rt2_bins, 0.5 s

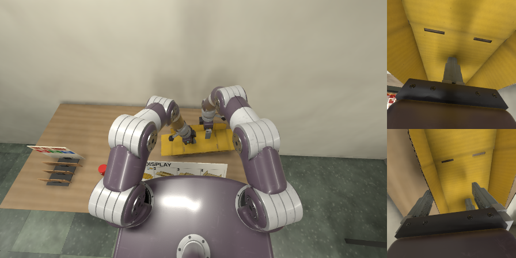R 501 -62 70, -4 0 -100, -99 -12 4, 94. L 444 14 19, 4 -34 -94, 99 11 1, 0. Base. Camera 7 2 915, 51 1 -86, 3 -100 0

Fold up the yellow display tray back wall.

0 104 126 122 128 128 128 0 128 128 128 128 128 128 255 128 128 128
